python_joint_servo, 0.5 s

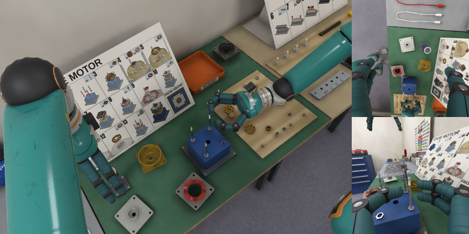R joints 88 64 -113 98 75 46 96, 544 -94 112, 48 88 -1, 88 -48 0, 22, tips 0 -21 130, 12 19 131, -12 19 131. L joints 118 54 -83 61 -72 101 19, 582 226 298, 0 0 -100, 97 -23 0, 126, tips 0 75 145, 12 -74 147, -12 -74 147. Torso joints 462. Base. Camera 277 262 778, 44 -36 -82, -75 -65 -11
right.servo_j([1.530, 1.119, -1.970, 1.709, 1.303, 0.796, 1.679])
right.gripper.move(0.022)
right.move_thumb(0.000, -0.021, 0.130)
right.move_index(0.012, 0.019, 0.131)
right.move_middle(-0.012, 0.019, 0.131)
left.servo_j([2.053, 0.949, -1.451, 1.065, -1.262, 1.762, 0.340])
left.gripper.move(0.126)
left.move_thumb(0.000, 0.075, 0.145)
left.move_index(0.012, -0.074, 0.147)
left.move_middle(-0.012, -0.074, 0.147)
torso.move(0.462)
base.move(0.000, 0.000, 0.000)

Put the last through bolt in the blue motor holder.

right.servo_j([1.322, 1.282, -1.762, 1.949, 1.775, 0.753, 1.146])
right.move_thumb(0.000, -0.020, 0.130)
left.servo_j([2.054, 0.949, -1.451, 1.063, -1.263, 1.762, 0.339])
